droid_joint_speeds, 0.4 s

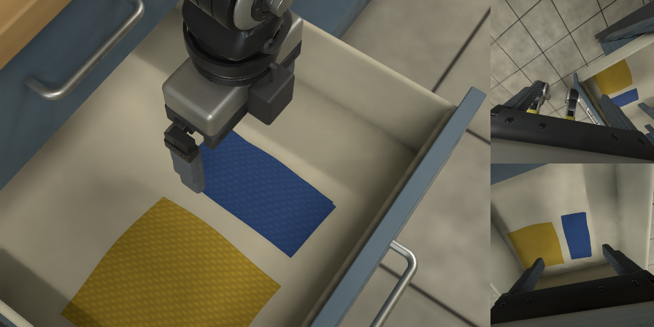R joints 66 90 -78 128 -97 81 -94, 305 -359 680, 0 0 -100, -74 -68 0, 110. L joints 93 4 -83 88 93 -98 84, 400 -56 788, 0 0 -100, 0 -100 0, 110. Torso joints 185. Camera 344 -72 1218, -7 -42 -90, -99 16 0

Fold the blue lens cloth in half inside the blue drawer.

done
